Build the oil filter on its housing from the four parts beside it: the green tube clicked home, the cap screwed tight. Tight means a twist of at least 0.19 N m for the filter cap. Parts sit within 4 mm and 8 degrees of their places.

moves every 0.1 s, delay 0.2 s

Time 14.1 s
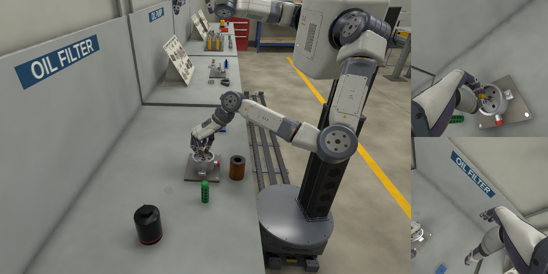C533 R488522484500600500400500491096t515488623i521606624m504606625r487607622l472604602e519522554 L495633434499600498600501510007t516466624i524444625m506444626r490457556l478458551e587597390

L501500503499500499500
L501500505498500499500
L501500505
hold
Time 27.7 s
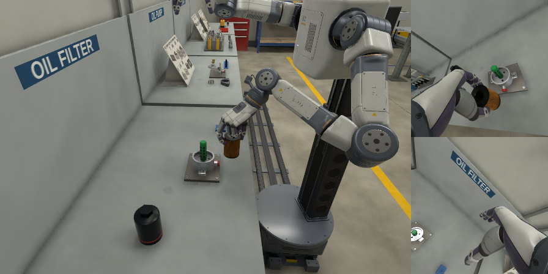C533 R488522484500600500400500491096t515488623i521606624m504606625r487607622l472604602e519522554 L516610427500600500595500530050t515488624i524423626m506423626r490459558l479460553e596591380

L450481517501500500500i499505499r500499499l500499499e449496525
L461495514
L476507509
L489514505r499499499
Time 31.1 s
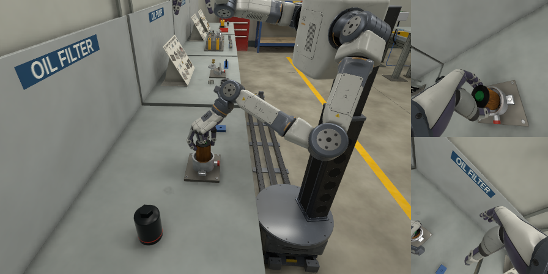C533 R488522484500600500400500491096t515488623i521606624m504606625r487607622l472604602e519522554 L495626435501600499595499530056t515491625i524420625m506420626r490457556l478458551e582597393

L486480496m500493500r500502507l501502506
L479488494t500499500r500501504l501501504
L477497493r500500504l500500503
L481506495r500500502l500500502
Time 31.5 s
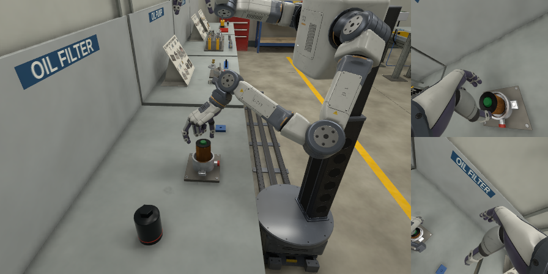C533 R488522484500600500400500491096t515488623i521606624m504606625r487607622l472604602e519522554 L490618433500600500595500530072t515497625i524410625m506410626r490459562l478461557e577594392

L487512497r500500502
L495514499r500500502
L499512500r500500502l501500501
L501508500
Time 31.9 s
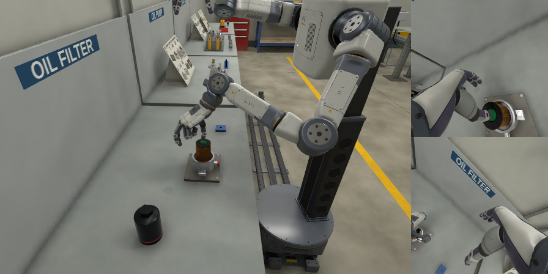C533 R488522484500600500400500491096t515488623i521606624m504606625r487607622l472604602e519522554 L484621432500600500595500530072t515497625i524410625m506410626r490459564l478461559e575594394

Lr500501501
hold
hold
L501502500t501499500
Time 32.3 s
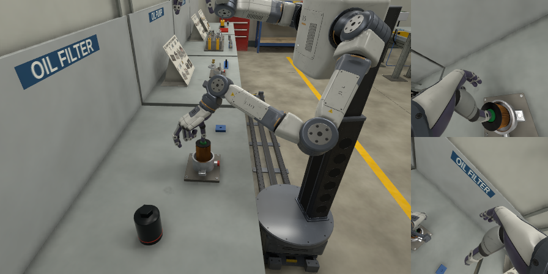C533 R488522484500600500400500491096t515488623i521606624m504606625r487607622l472604602e519522554 L484621432500600500595499530072t515497624i524410625m506410626r490460566l479461559e575594394

L501497498t501500500i500499500m500499500
L498489491t501501500
L493481479t500505500i500496500m500496500
L486480461t500504500
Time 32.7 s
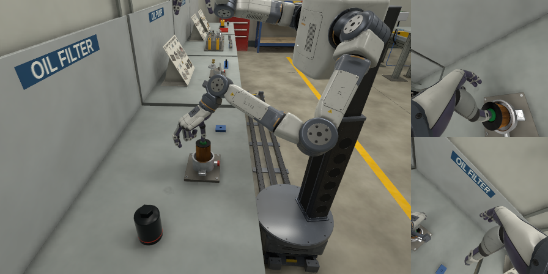C533 R487522484500600500400500491096t515488623i521606624m504606625r487607622l472604602e519522554 L484620431501600500595499530072t515496624i524410625m506409626r490460566l479461559e575594394

L480484445t500506500i500494500m500495500
L476489436t500504500
L475492434t500505500i500495500m500495500e498479481
L475495434
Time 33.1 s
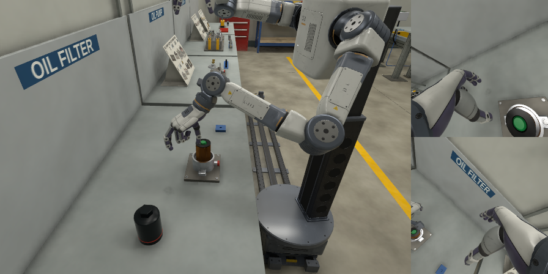C533 R488522484500600500400500491096t515488623i521606624m504606625r487607622l472604602e519522554 L478613412500600500595500530084t515503624i524404626m506404626r490460566l479461559e574587387

L475496433
L476500433
L476502433
L477506435
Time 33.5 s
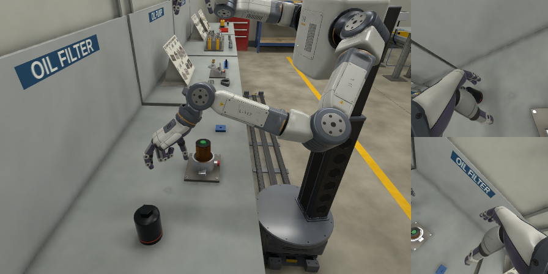C533 R488522484500600500400500491096t515488623i521606624m504606625r487607622l472604602e519522554 L468612386501600500595499530090t515506624i524401626m506401626r490460566l479461559e572580382

L478508440
L483513452
L488517467
L493518484
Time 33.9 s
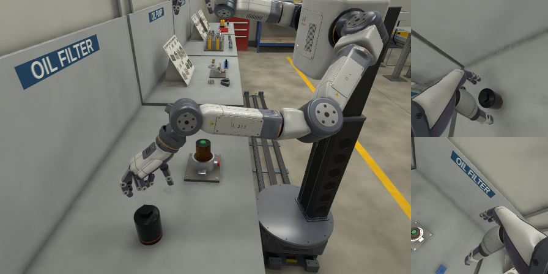C533 R488522484500600500400500491096t515488623i521606624m504606625r487607622l472604602e519522554 L460615362501600501595499530090t515506624i524401626m506401626r490460566l479461559e564573384

L496515495
L498509501
hold
hold
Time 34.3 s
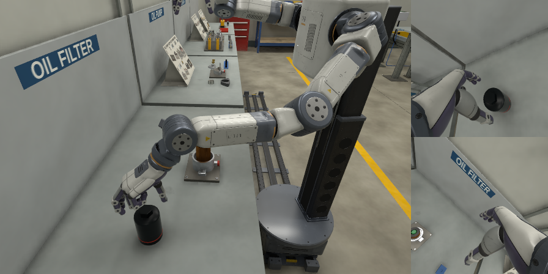C533 R488522484500600500400500491096t515488623i521606624m504606625r487607622l472604602e519522554 L458621358500600500595500530090t515506624i524401626m506401626r490460566l479461559e560572387

hold
L501510503t500497500i499501500
L501520505t500492502i499503501m500503500r500500498l500500499
L501528506t500495500i500504500m500504500r501500500l500500501
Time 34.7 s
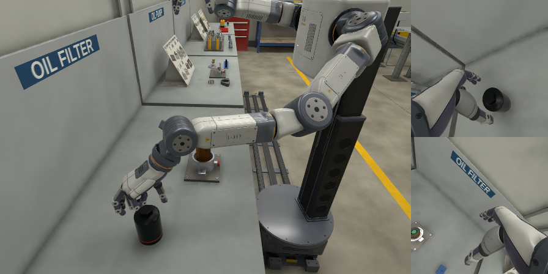C533 R488522484500600500400500491096t515488623i521606624m504606625r487607622l472604602e519522554 L458622359500600500595500530090t515505625i524401626m506401626r490460566l479461559e561573387

L499529504i500504500
L499527502t500501499m500504500r500500501l500500501
L499522501t500494499i500508499m500510499
L500514501t500490500i500510500m500511500
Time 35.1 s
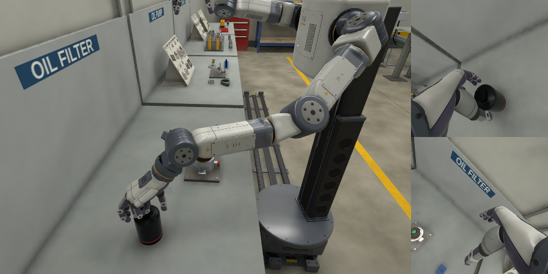C533 R488522484500600500400500491096t515488623i521606624m504606625r487607622l472604602e519522554 L458631360500600500595500530080t515500625i524405626m506404626r491460566l479461560e560575389

L500506500t500490500i500511500m500512500
Lt500496500i500505500m500501500
Lt500496500i500501500m500501500
L500501500t500488500i500503500m500504499r500500497l501500497
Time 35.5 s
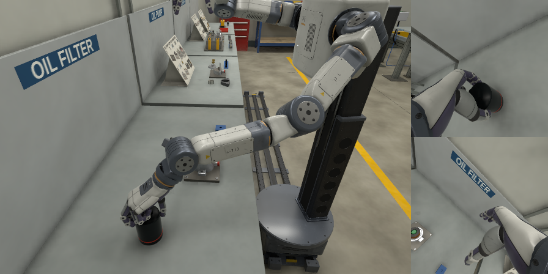C533 R488522484500600500400500491096t515488623i521606624m504606625r487607622l472604602e519522554 L458636361500600500595500530066t516495625i524414626m506414626r490460566l478461560e559576391

Lt500482499i499507500m500508499
Li499508500r500500497
L501495503500498500500t501482499i499510500m500510499r500500497l501500497
L503486509500493500500r500500497
L509475519500486500500
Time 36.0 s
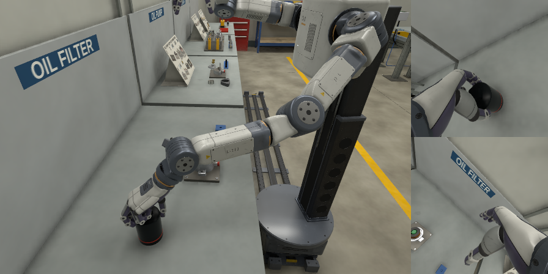C533 R488522484500600500400500491096t515488623i521606624m504606625r487607622l472604602e519522554 L458636361500600500595500530064t515493624i524414625m506414625r490460563l479461557e559577391

L515468532500479500500t501482499r500500497l500500498
L521465543500475500500e520512492
L524467549500473500500
L527470551500473500500r500499498l500499498
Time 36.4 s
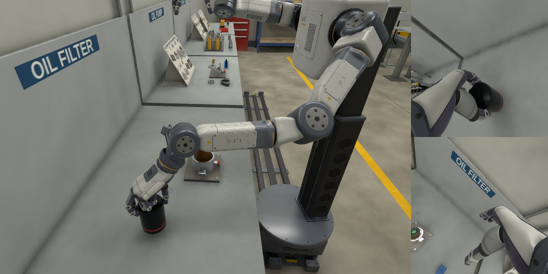C533 R488522484500600500400500491096t515488623i521606624m504606625r487607622l472604602e519522554 L462627370500600500587500550064t515493625i524415626m506414625r490460560l479461554e567582387

L527472554501473500500
L528472555501472499500
L527474554501473499500r499499499l500499499
L522479545500477499500
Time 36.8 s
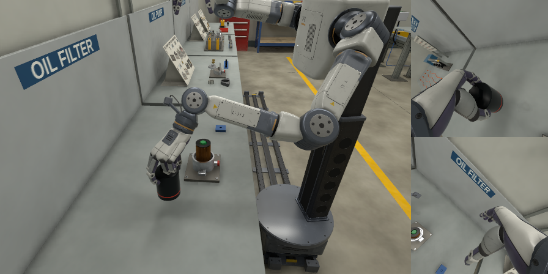C533 R488522484500600500400500491096t515488623i521606624m504606625r487607622l472604602e519522554 L472615390498600500563501577064t515493625i524415626m506414625r490460557l479460552e568587391

L514487529500486499500
L507493515500492498500r500498499l500499499
L505496509501495498500
L504496508501495499500
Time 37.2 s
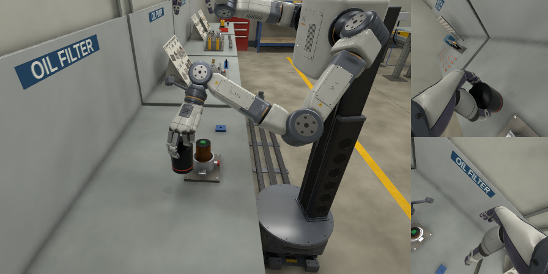C533 R488522484500600500400500491096t515488623i521606624m504606625r487607622l472604602e519522554 L480608405498600500541501591064t515493625i524415626m506414625r490459557l478459552e563589399

L505496510500496500500e496496500
L504495511500496500500e495491496
L500491515500498501500e490472481
L500493514500497501500e486449465
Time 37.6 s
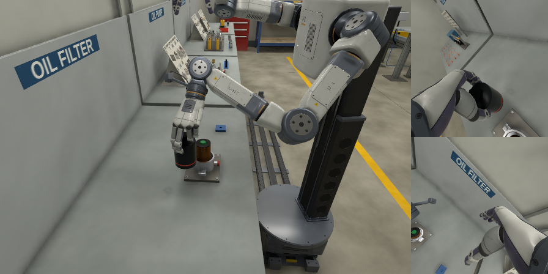C533 R488522484500600500400500491096t515488623i521606624m504606625r487607622l472604602e519522554 L482606408499600500535500594064t515493625i524415626m506414625r490457556l478458551e562587399

L507497505500494499500e489444462
L511500501501493498500e494464478
L509497507501493499500e493476492
L509493519501491499500e485465496
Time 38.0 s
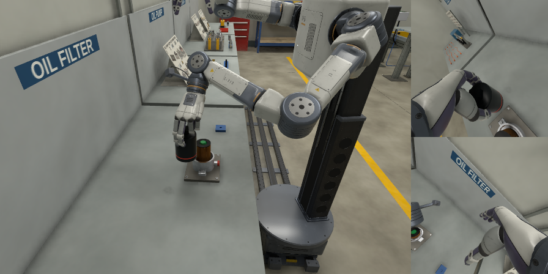C533 R487522484500600500400500491096t515488623i521606624m504606625r487607622l472604602e519522554 L483605412499600499529501596064t515493625i524415626m506415625r490457556l478458551e558570388

L512491525501488499500e479450497
L514490528500486499500e477445502
L516490530500486500500e478453510
L518490535501487500500e478459517
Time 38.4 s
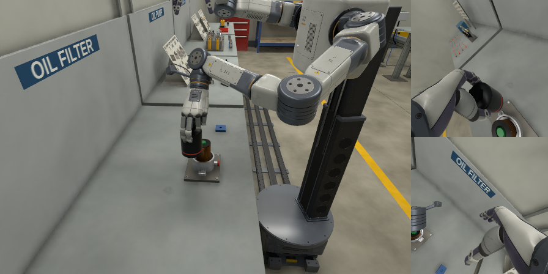C533 R488522484500600500400500491096t515488623i521606624m504606625r487607622l472604602e519522554 L487602419499600500516500599064t515493625i524415626m506415625r490457556l478458551e551555388

L518494535501490499500e482466517
L513502527500494499500e485476517
L507509517e492486510
L502511507e495493507
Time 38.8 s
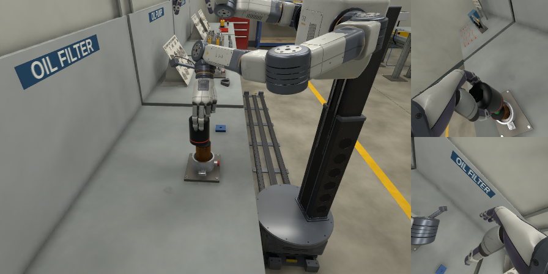C533 R488522484500600500400500491096t515488623i521606624m504606625r487607622l472604602e519522554 L494600432499600500500500600064t515493625i524415626m506415625r490457556l478458551e544541394

L500508501e499495501
L501505500t502481499e500499500
Le500499500
hold
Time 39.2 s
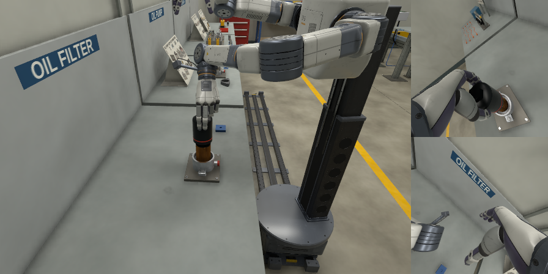C533 R487522484500600500400500491096t515488623i521606624m504606625r487607622l472604602e519522554 L495603435499600500499500600064t515493625i524415626m506415625r490457556l478458551e542539395

hold
L500500501501500501500
L501501501e499495501
L502506500500500501500e499494501
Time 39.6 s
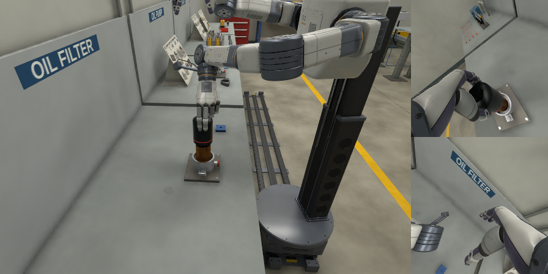C533 R488522484500600500400500491096t515488623i521606624m504606625r487607622l472604602e519522554 L495604435499600500499500600064t516493625i524414626m506415625r490457556l478458551e542539395

L501511500e498497503
L500517500e499504502
L499522499e499507502
L499526499
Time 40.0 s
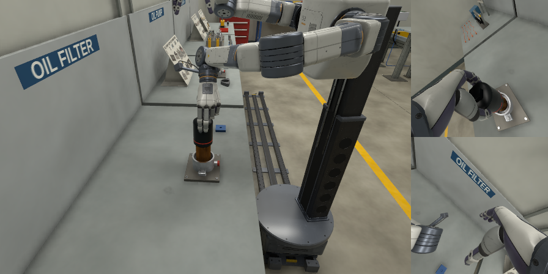C533 R488522484500600500400500491096t515488623i521606624m504606625r487607622l472604602e519522554 L495607435498600500499500600064t516493625i524414626m506415625r490457556l478458551e542538396

L499527499
L500523500
L501517501
L501509501
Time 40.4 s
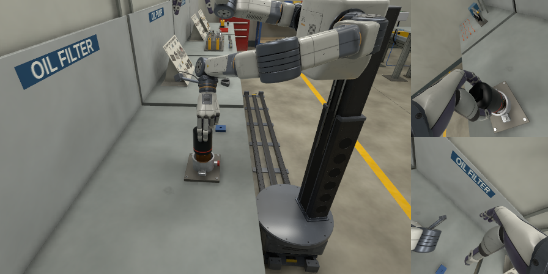C533 R487522484500600500400500491096t515488623i521606624m504606625r487607622l472604602e519522554 L495617435498600500499500600064t516493625i524414626m506415625r490457556l478458551e541543397

hold
Lt500481498
hold
hold
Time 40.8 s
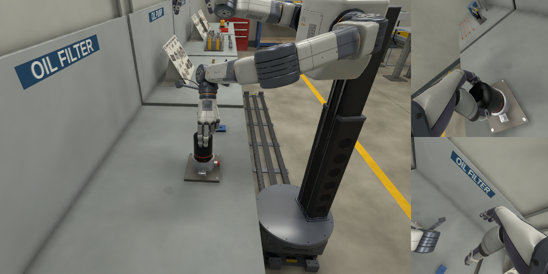C533 R488522484500600500400500491096t515488623i521606624m504606625r487607622l472604602e519522554 L495620435498600500499500600064t516493624i524414626m506415625r490457556l478458551e541545398

L499500500
L499501500
L499503500500502499500
L500505500500504499500
L500506500500507500500
L500505500500509500500
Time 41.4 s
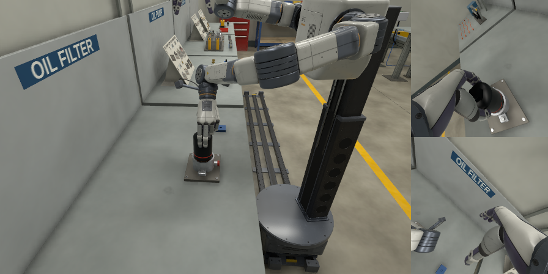C533 R488522484500600500400500491096t515488623i521606624m504606625r487607622l472604602e519522554 L495621435499600500500500600064t516493624i524414626m506415625r490457556l478458551e541545398

L500504500500511500500
L500503500500511500500
L500502500500508501500
hold
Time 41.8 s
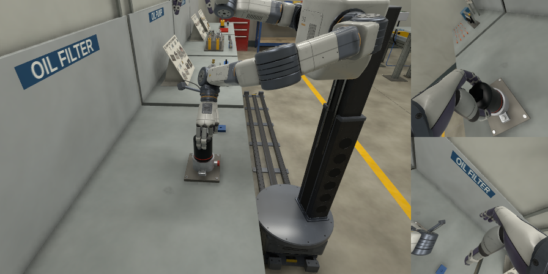C533 R488522484500600500400500491096t515488623i521606624m504606625r487607622l472604602e519522554 L495623435499600500513500599064t515493624i524414626m506415625r490457556l478458551e542545396

hold
hold
L499500500501510499500e502494496
L499500500501522500500
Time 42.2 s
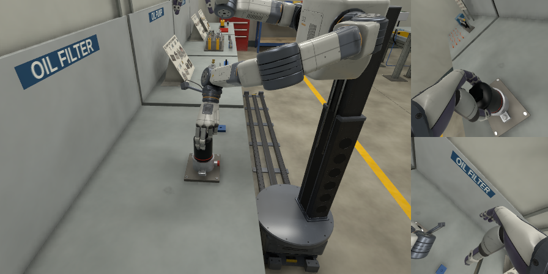C533 R488522484500600500400500491096t515488623i521606624m504606625r487607622l472604602e519522554 L495623435498600500518500598064t515493624i524414626m506415625r490457556l478458551e542545396

L499500499500538500500
L499500499500550500500e520483471
L499500499500557500500
L499500500501558500500
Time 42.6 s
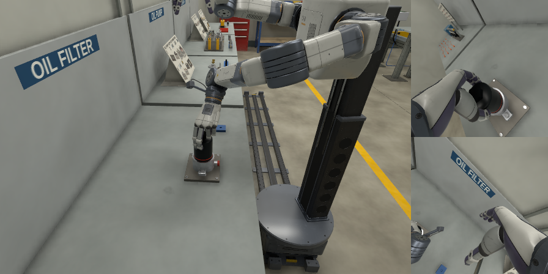C533 R488522484500600500400500491096t515488623i521606624m504606625r487607622l472604602e519522554 L495623435499600500552500586064t515493624i523415626m506415625r490457556l478458551e547540389

L499500500501559500500e533486465
L499501500501559500500
Re500501500 L500501500501560500500e524479480
L500501500501557500500
